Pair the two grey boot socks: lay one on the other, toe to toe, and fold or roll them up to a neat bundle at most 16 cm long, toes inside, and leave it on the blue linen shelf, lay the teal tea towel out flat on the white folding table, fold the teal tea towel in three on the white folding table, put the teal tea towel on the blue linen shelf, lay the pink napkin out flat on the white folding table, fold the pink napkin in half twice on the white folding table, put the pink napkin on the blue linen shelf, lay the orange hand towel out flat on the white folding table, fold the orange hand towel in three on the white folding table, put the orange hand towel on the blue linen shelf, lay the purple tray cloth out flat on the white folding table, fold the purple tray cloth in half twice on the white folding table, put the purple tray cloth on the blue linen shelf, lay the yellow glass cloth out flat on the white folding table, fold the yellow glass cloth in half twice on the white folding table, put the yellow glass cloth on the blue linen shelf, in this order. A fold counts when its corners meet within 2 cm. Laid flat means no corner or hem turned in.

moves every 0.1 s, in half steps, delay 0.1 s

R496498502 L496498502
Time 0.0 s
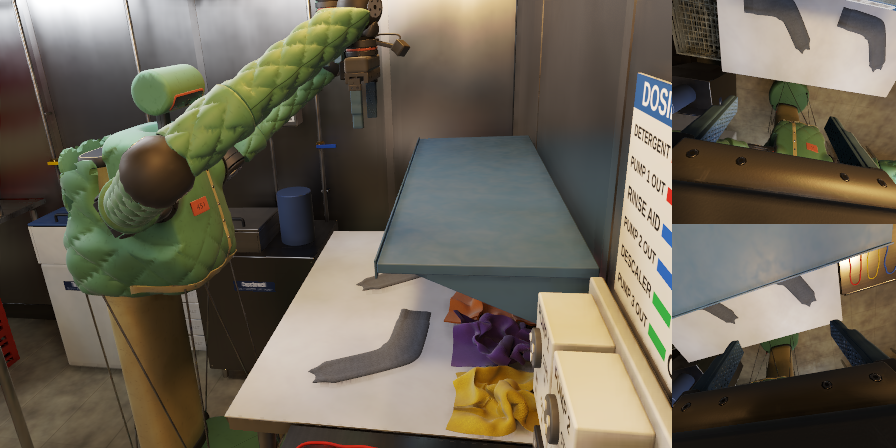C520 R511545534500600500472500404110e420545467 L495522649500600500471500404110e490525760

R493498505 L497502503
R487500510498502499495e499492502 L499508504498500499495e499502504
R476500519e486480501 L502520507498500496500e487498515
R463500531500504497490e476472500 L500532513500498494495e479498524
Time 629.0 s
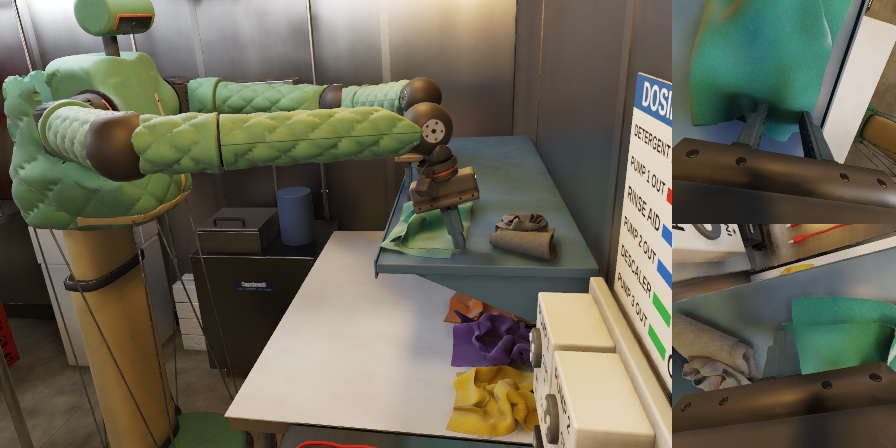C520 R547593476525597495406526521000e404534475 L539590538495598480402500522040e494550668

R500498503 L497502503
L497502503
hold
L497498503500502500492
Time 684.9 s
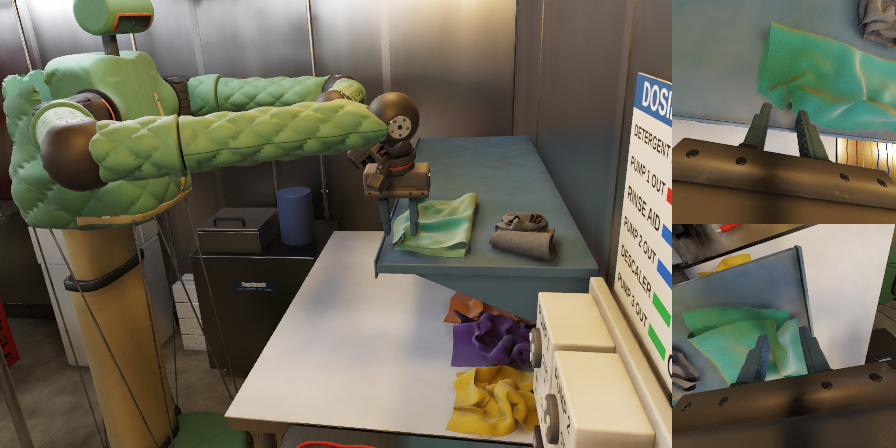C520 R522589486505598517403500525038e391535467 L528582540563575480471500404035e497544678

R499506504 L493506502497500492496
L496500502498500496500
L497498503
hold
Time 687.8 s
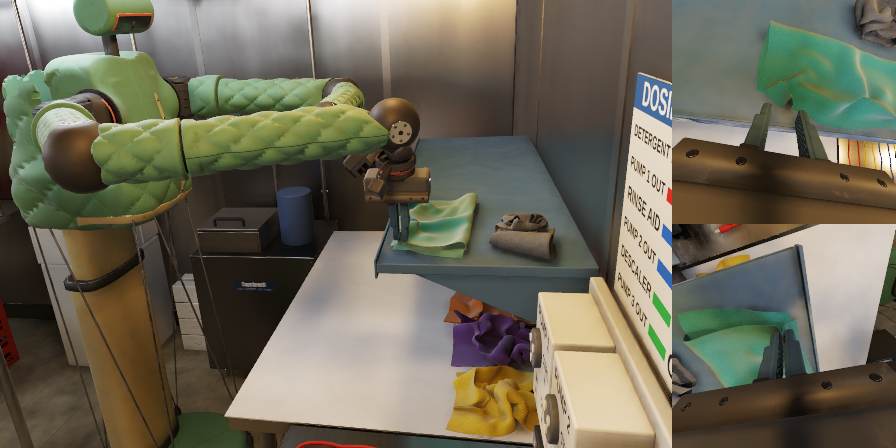C520 R522591486504599516403500525005e391535467 L527584540568571479471500404031e497546678

hold
R497496503500500500495
hold
hold
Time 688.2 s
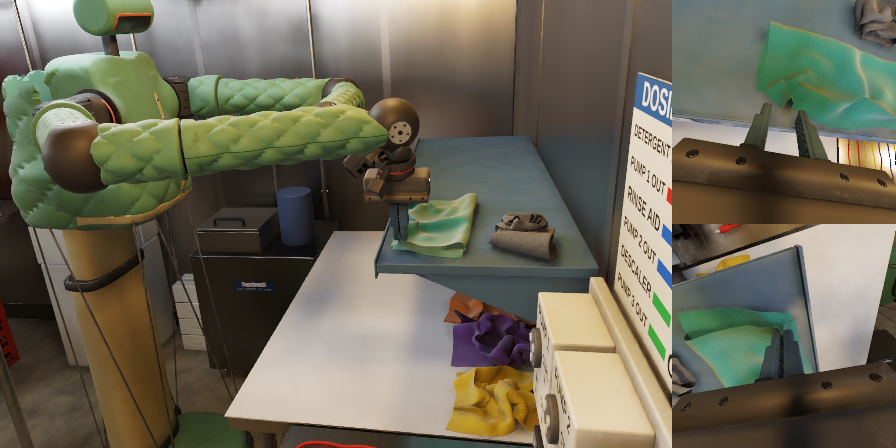C520 R522591486504599516403500525002e391535467 L527584540568571479471500404031e497546678

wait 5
R499494504
R500492503
R500488500
R500484500500502500500
R501484498
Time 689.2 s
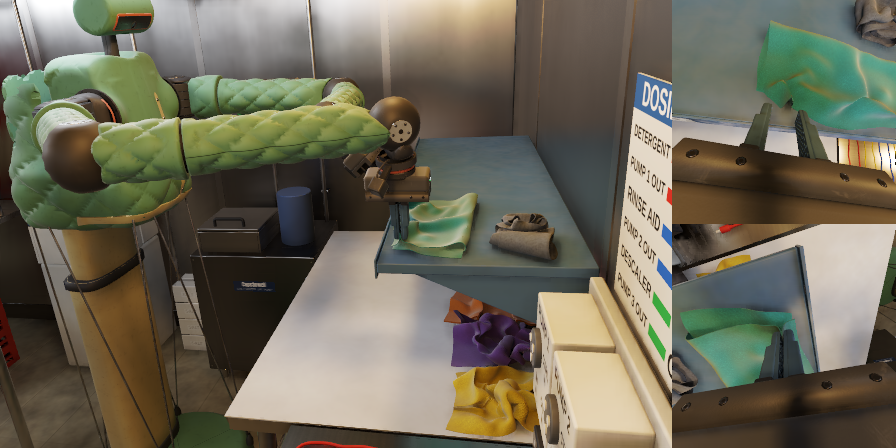C520 R522590486504599516403500525002e391535467 L527584540568571479471500404031e497546678

R503486497
R504490495
R505496497
R507500498
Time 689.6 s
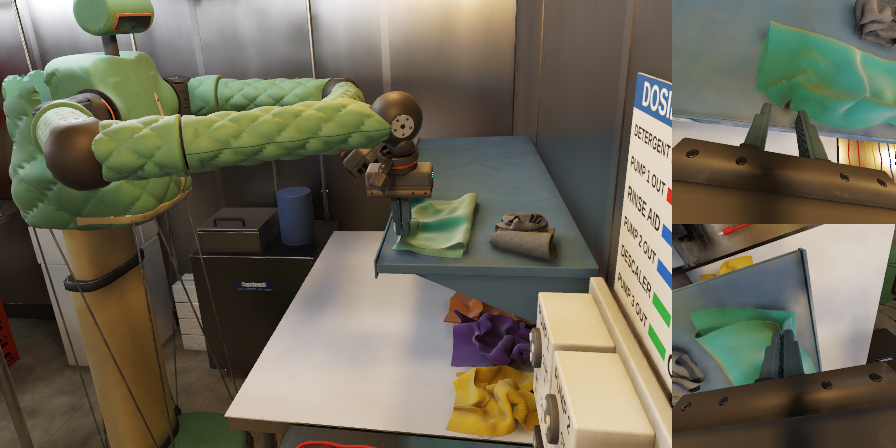C520 R523588485504599517403500526002e392535467 L527584540568571479471500404031e497546678

R505502497
R504504498
R503504500
R502500501
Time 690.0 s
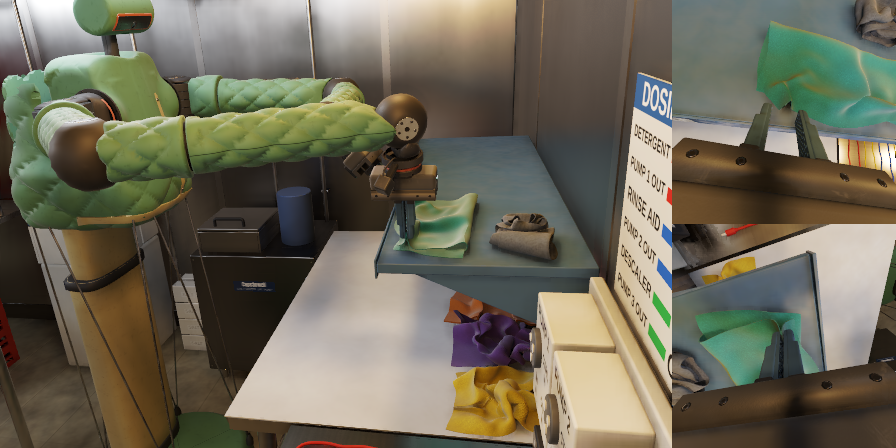C520 R525590483504599517403500525002e393535468 L527584540568571479471500404031e497546678

hold
hold
hold
L502500504500500500497
L505504504500500500492
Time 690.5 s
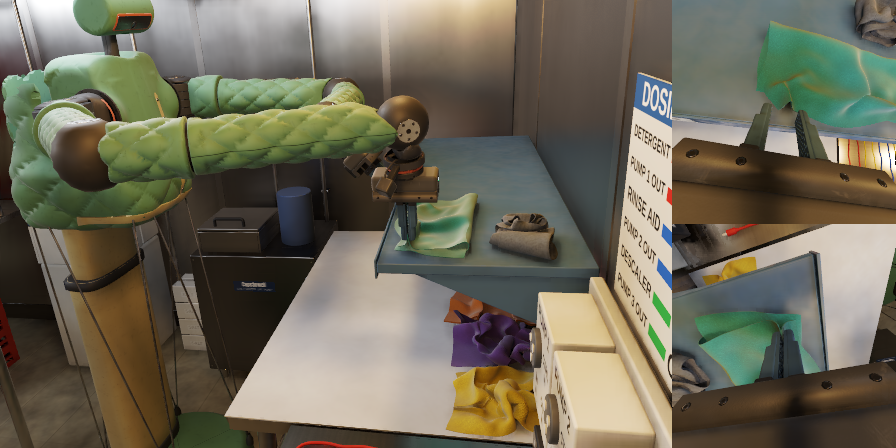C520 R525590483504599517403500525002e394535468 L527584540568571479471500404031e497546678

L509512505
L512516505498500499490
L512514505
L512510502
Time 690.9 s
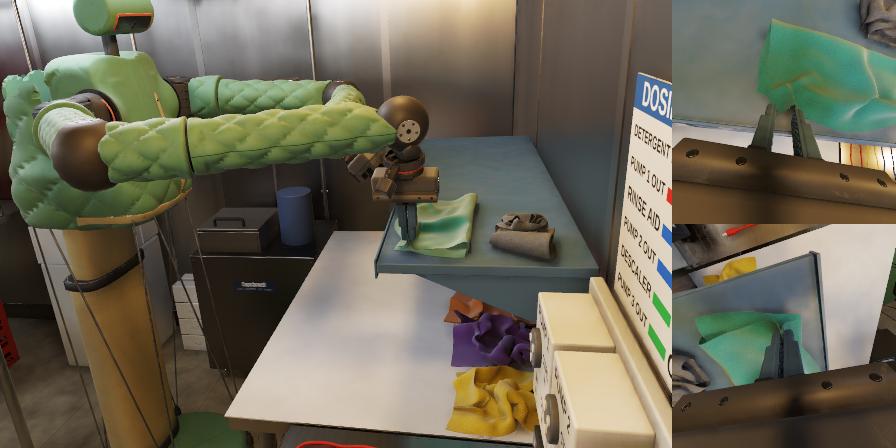C520 R525590483504599517403500525002e394535468 L530588540568570479471500404021e497548679

L513508500
R497496503 L513506498
L511504496e495506478
L508502499
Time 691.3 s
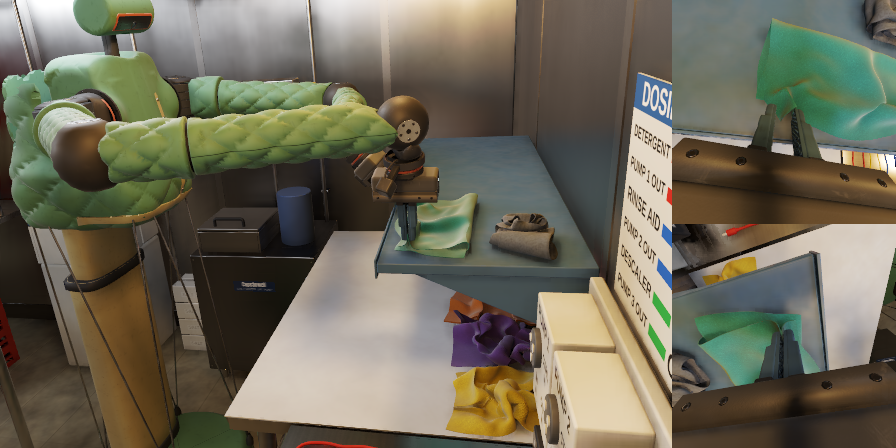C520 R525590483504599517403500525002e394535468 L533590539568570479471500404021e497550678

hold
hold
hold
hold
L497492503502500501505
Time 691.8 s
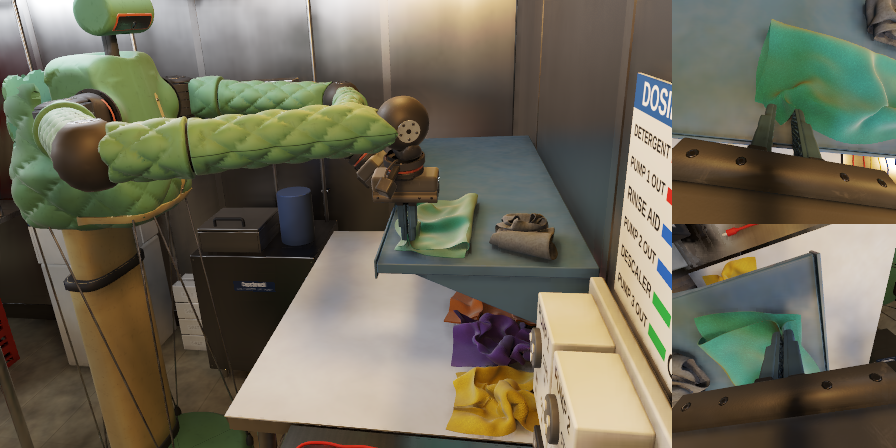C520 R525590483504599517403500525002e394535468 L534591539568570479471500404021e497549678

L495486503502498504506
L493480505502498507500
L492478506503500508504
L494480508505500510500
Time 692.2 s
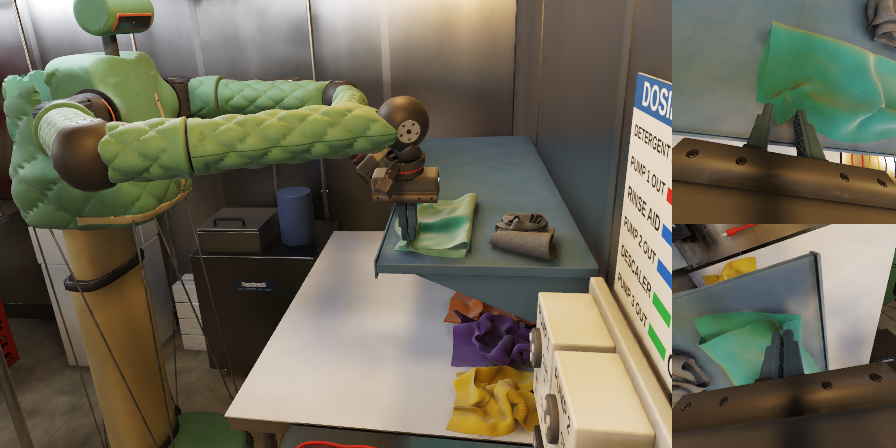C520 R525590483504599517403500525002e394535468 L533588539565573481472500404031e497548677

L495484509505498512505
L499490510505498512500
L502496513507498511506
L506498518508496512500
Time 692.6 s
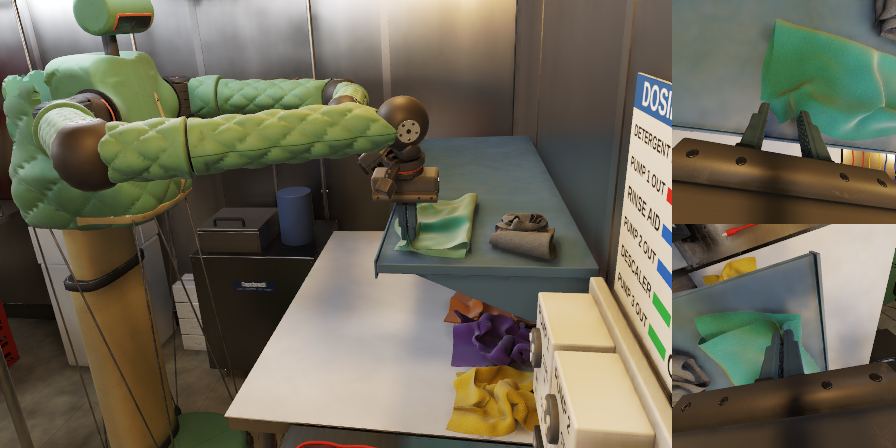C520 R525590483504599517403500525002e394535468 L533586541559579484473502404042e496547677

L509498521510496513504
L512500520510496513500
L509500518510498513500e495500475
Re527508515 L507500516508498509500
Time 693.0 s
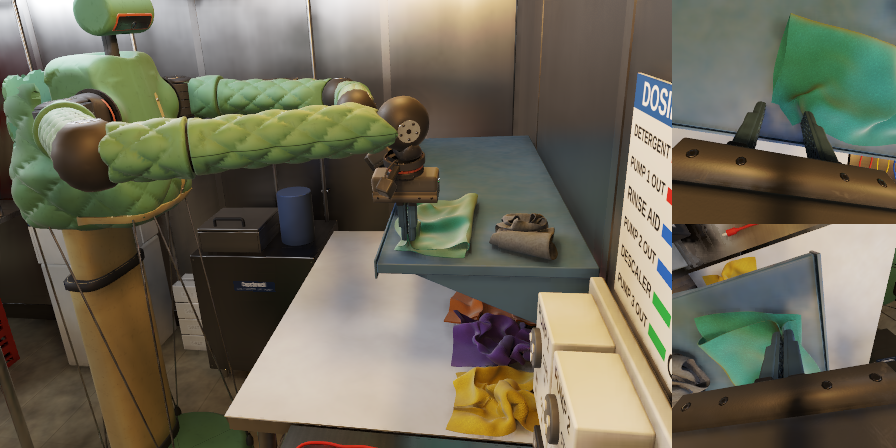C520 R525590483504599516403500525002e394535468 L536587544551586492475506403046e496546676

L505500512503498505500
L502500507
L498508506502500501505
L497508503
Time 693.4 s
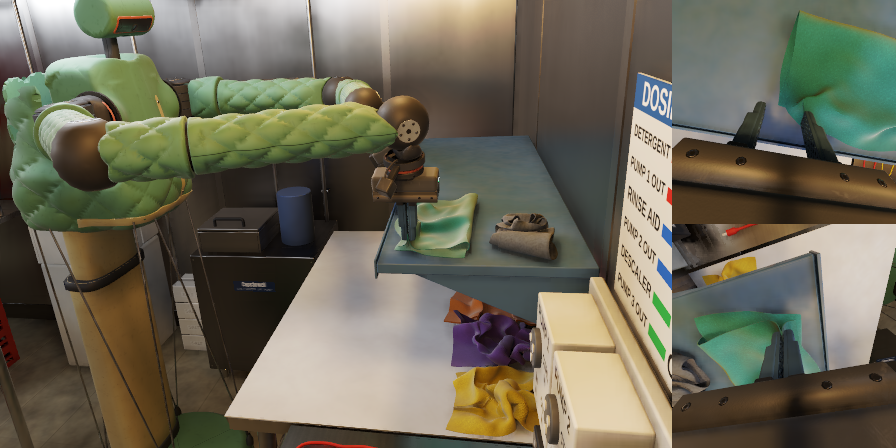C520 R525590483504599517403500525002e394535468 L537588546548588495475507403046e496545676

L497508500
L497506500500500500497
L497502503
hold
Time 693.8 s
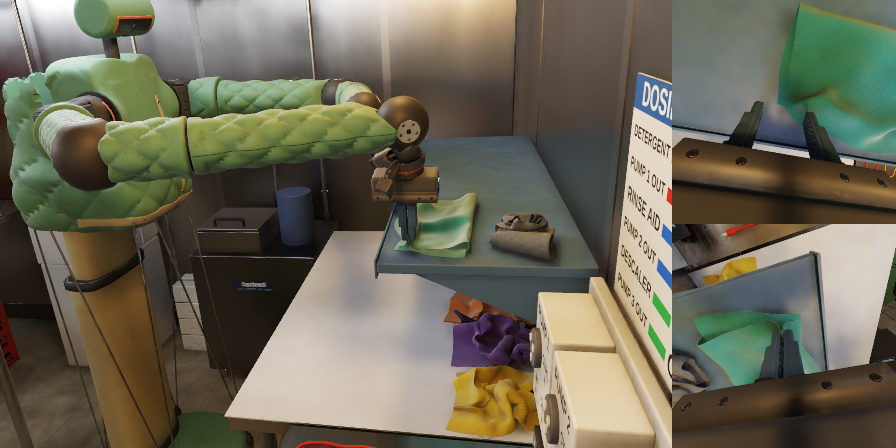C520 R525590483504599517403500525002e394535468 L537590545548588495475508403051e496546675

hold
hold
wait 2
L497494503500500503500
L495490503501500508500
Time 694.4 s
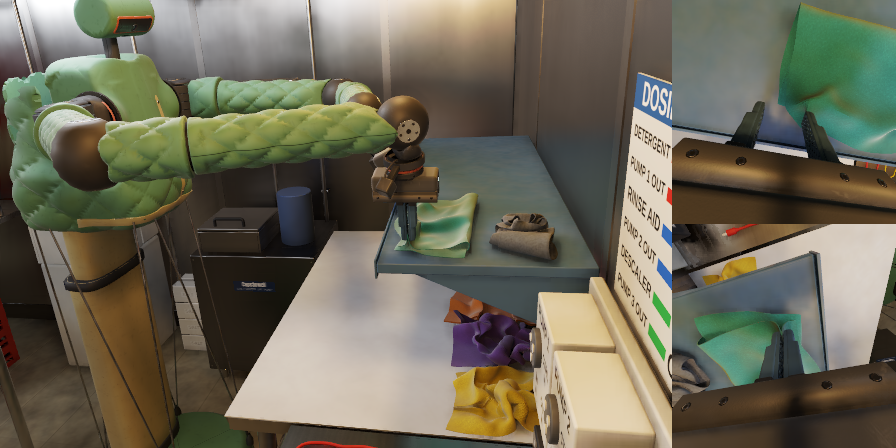C520 R525590483504599517403500525002e394535468 L537590546547588495475508403048e496547675

L493484505504500514500
L492482506507500519500
L492484506507500522500
L492486503506500524500
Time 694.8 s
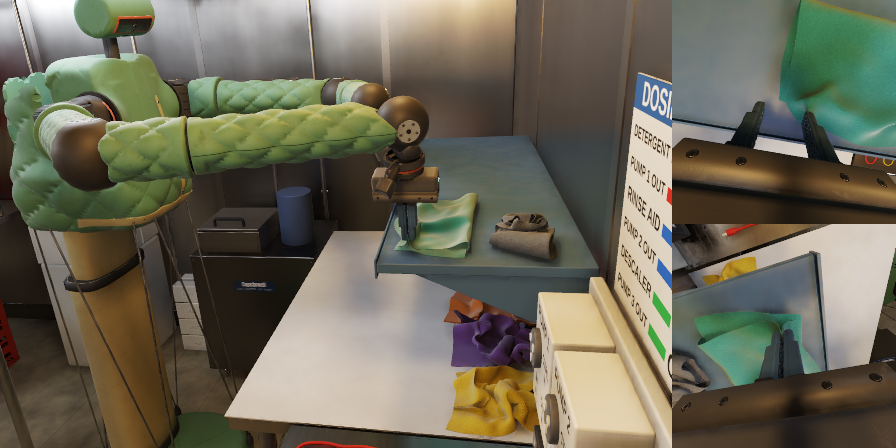C520 R525590483504599517403500525002e394535468 L536587546537593499474509404048e496546673

L492492503506500524500
L490498505507500522500
L491502508508498525500
L491504508506498526500e486508454
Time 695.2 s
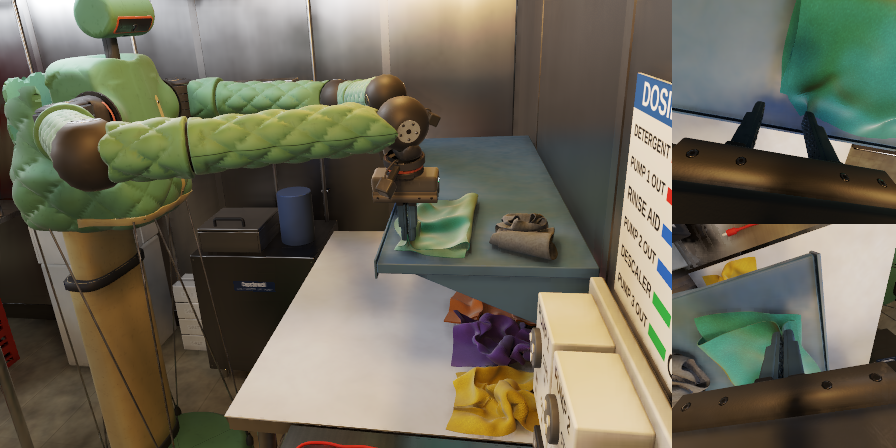C520 R525590483504599517403500525002e394535468 L534587546520598504473509404048e495547669

Re525512514 L489504507506500526500
L489504507506500524500
L492508506506500518500
L495504503504500514500
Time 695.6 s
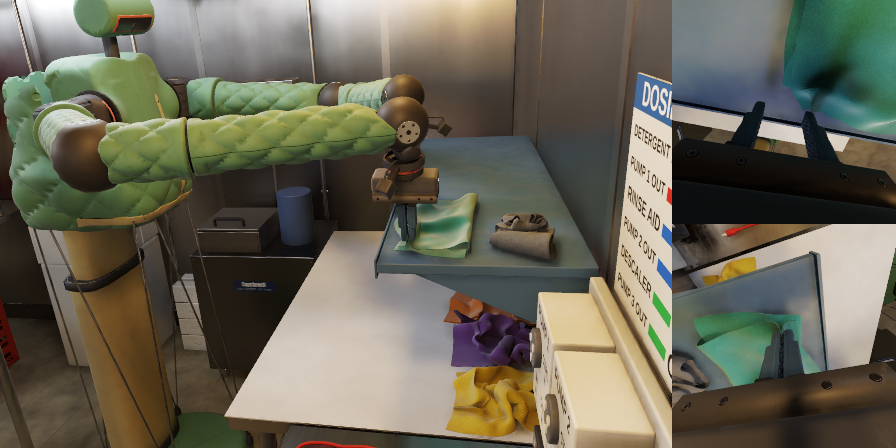C520 R525591483504599516403500525002e394536468 L533589547501600509472508404048e493548664

L496506502502500510500
L497506503502500507500
L499504504
L499504504502500501500
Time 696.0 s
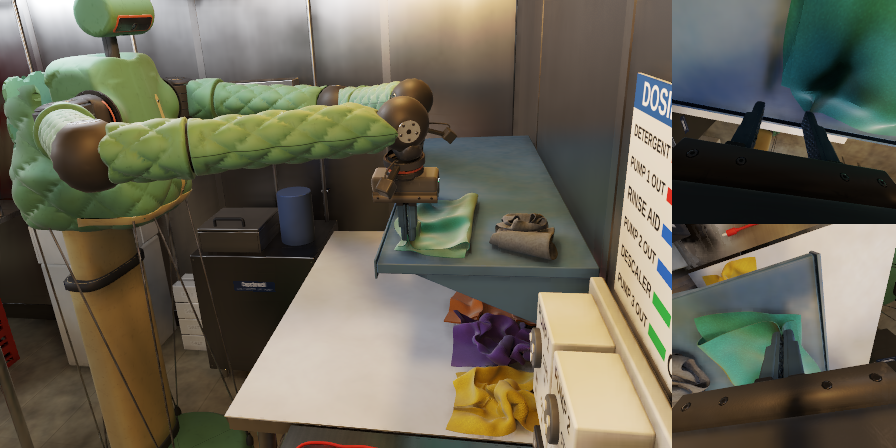C520 R525590483504599517403500525002e394535468 L533591547494599511471508405048e492550662

L500504506
L499502504500500503500
L499498504
hold
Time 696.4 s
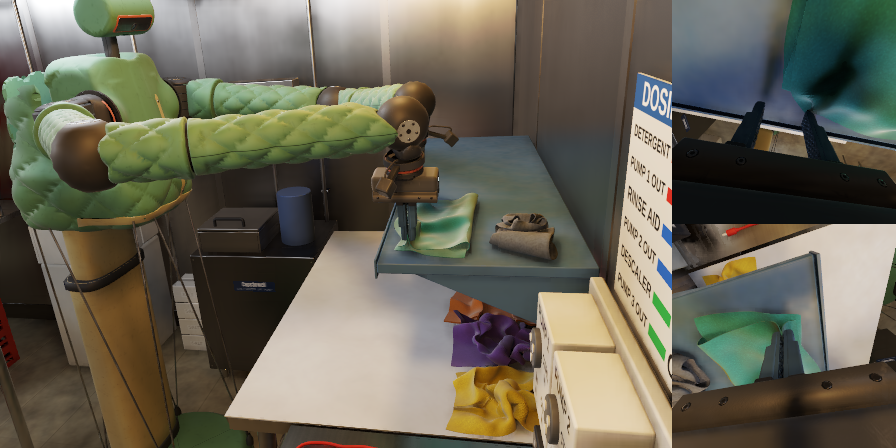C520 R525590483504599517403500525002e394535468 L533592547493599511471509405048e492551661

L497496503
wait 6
L495498503
hold
L497500503
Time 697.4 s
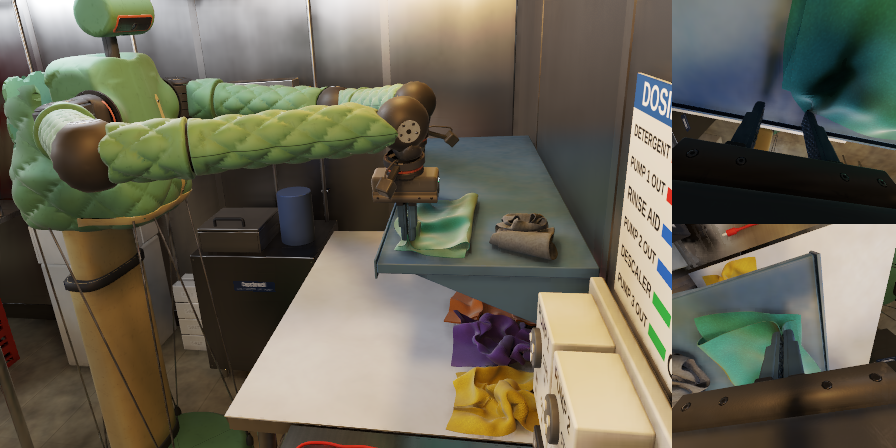C520 R525590483504599517403500525002e394535468 L533592547493599511471509405048e492551661

L499500504
hold
L496500505
L496502505
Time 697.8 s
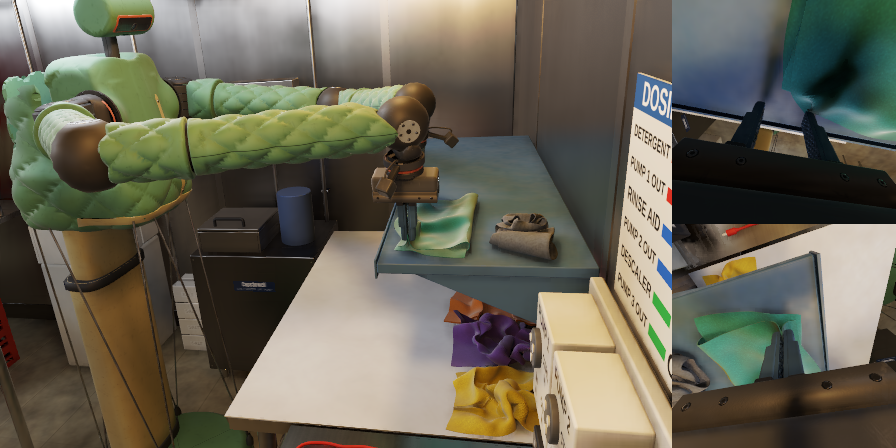C520 R525590483504599517403500525002e394535468 L533593547493599511471509405048e492551661

hold
L497500503
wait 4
L499500504
hold
L499500507
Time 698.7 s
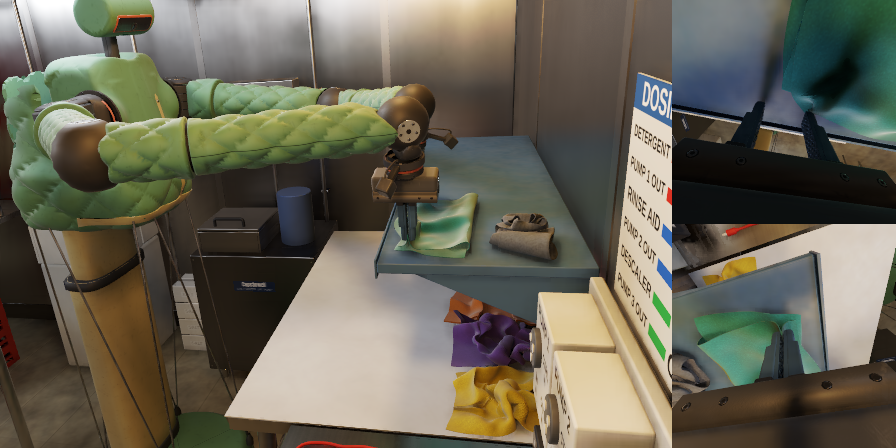C520 R525590483504599517403500525002e394535468 L533593547493599511471508405048e492552661

L499500510
L501500514
L503500515
L504500517
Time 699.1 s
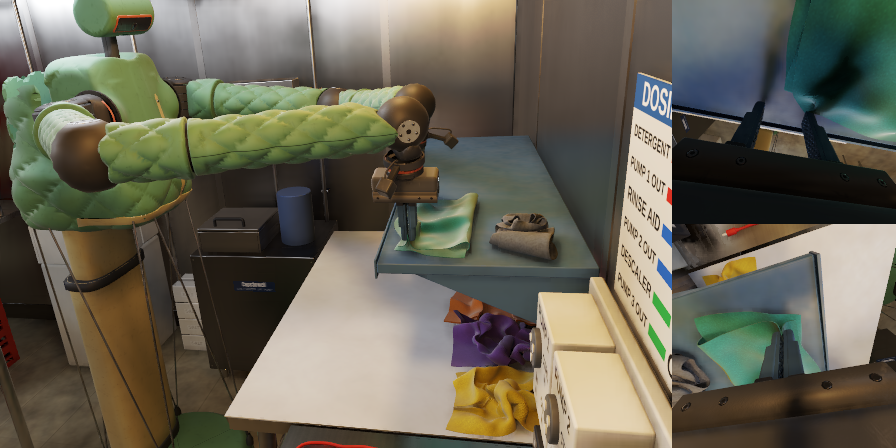C520 R525590483504599517403500525002e394535468 L533593548493599511471508405048e493552662

L503500518
L503500518
L503500518
L504500520
